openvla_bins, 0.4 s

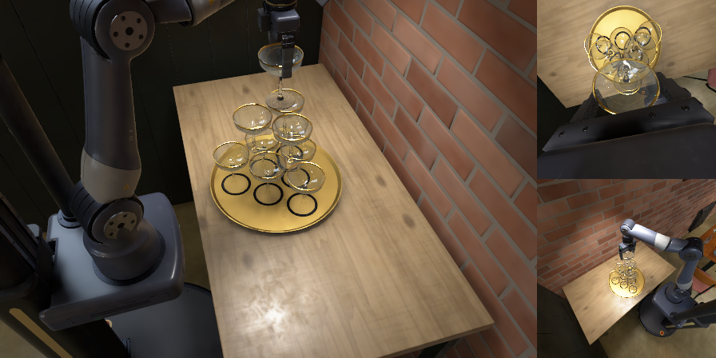R 25 -266 882, 1 67 74, 25 71 -65, 98. Base. Camera 888, -1 -67 -74

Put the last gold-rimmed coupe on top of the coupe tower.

124 138 146 127 126 128 221 128 128 128
